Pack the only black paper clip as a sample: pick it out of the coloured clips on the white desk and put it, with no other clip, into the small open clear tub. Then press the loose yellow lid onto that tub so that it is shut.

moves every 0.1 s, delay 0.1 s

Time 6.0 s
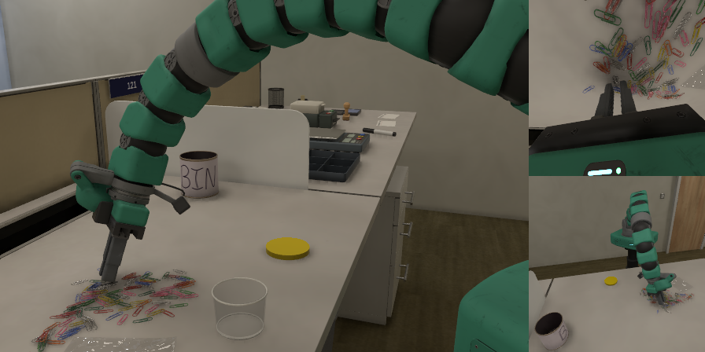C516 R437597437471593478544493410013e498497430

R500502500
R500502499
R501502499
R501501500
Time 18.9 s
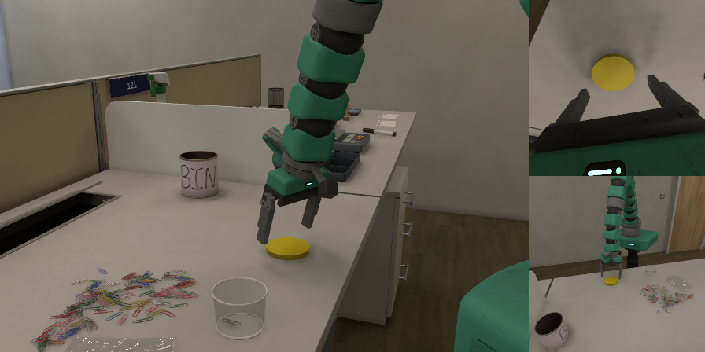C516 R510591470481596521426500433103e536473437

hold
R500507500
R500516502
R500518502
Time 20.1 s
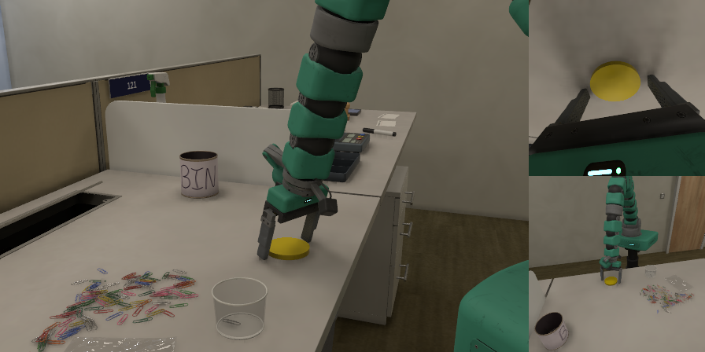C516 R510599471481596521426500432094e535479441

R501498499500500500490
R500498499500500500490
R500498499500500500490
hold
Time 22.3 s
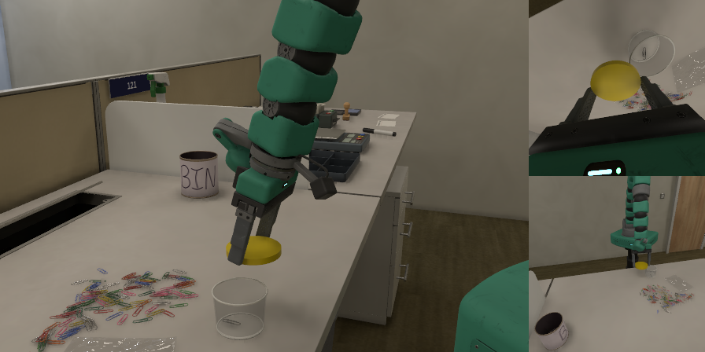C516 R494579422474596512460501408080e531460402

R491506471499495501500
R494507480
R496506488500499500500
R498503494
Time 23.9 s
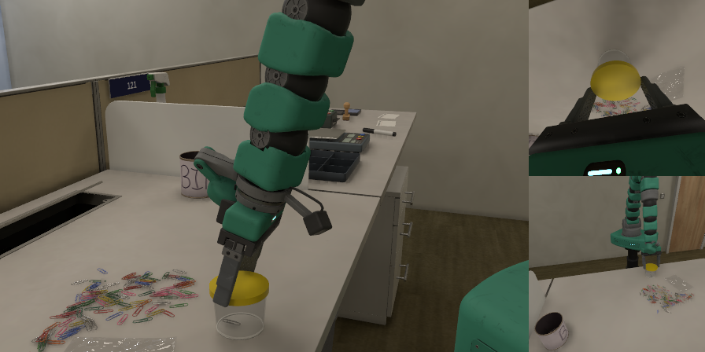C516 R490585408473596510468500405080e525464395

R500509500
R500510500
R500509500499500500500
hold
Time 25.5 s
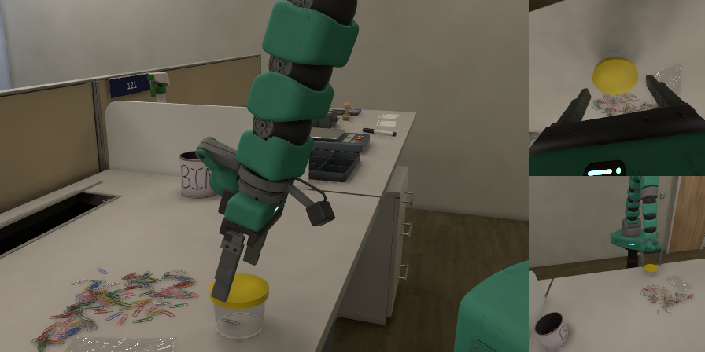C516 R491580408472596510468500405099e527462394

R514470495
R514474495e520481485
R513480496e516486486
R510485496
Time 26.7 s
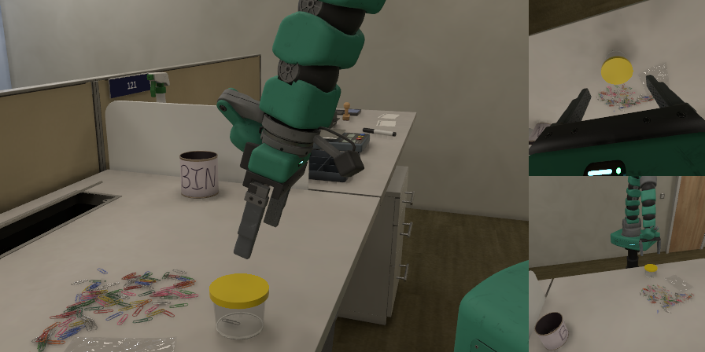C516 R498566405473596509468500405099e540449385

hold
hold
hold
hold
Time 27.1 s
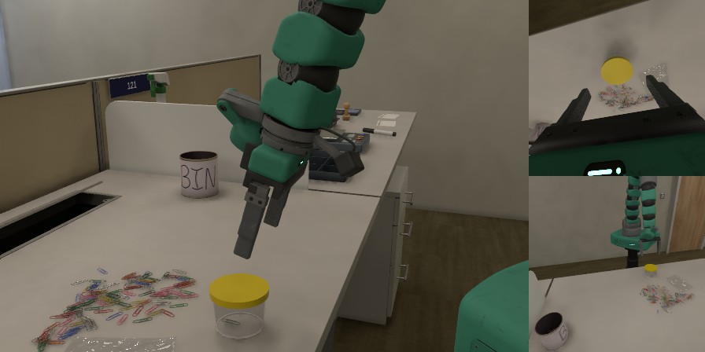C516 R498566405473596509468500405099e540449385

done
